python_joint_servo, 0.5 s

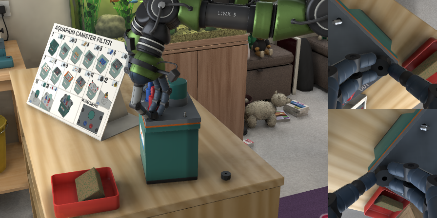R joints -14 36 58 -25 -71 -121, 728 -94 207, -6 13 -99, -76 63 13, 13, tips 0 -15 143, 12 15 145, -12 15 145. L joints -16 35 60 -28 -75 -117, 713 83 209, -6 -13 -99, 72 69 -13, 13, tips 0 15 143, 12 -16 145, -12 -13 145. Torso joints 845. Base. Camera 736 1124 672, -5 -91 -40, -100 6 -2
right.servo_j([-0.241, 0.624, 1.014, -0.445, -1.239, -2.117])
right.gripper.move(0.013)
right.move_thumb(0.000, -0.015, 0.143)
right.move_index(0.012, 0.015, 0.145)
right.move_middle(-0.012, 0.015, 0.145)
left.servo_j([-0.273, 0.604, 1.051, -0.483, -1.315, -2.038])
left.gripper.move(0.013)
left.move_thumb(0.000, 0.015, 0.143)
left.move_index(0.012, -0.016, 0.145)
left.move_middle(-0.012, -0.013, 0.145)
torso.move(0.845)
base.move(0.000, 0.000, 0.000)

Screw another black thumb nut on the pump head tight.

right.servo_j([-0.271, 0.751, 0.792, -0.578, -1.585, -1.343])
right.gripper.move(0.000)
right.move_thumb(0.000, 0.016, 0.125)
right.move_index(0.012, -0.009, 0.134)
right.move_middle(-0.012, -0.011, 0.133)
left.servo_j([-0.221, 0.566, 1.115, -0.075, -1.085, -2.920])
left.gripper.move(0.000)
left.move_thumb(0.000, -0.014, 0.126)
left.move_index(0.012, 0.011, 0.133)
left.move_middle(-0.012, 0.011, 0.133)
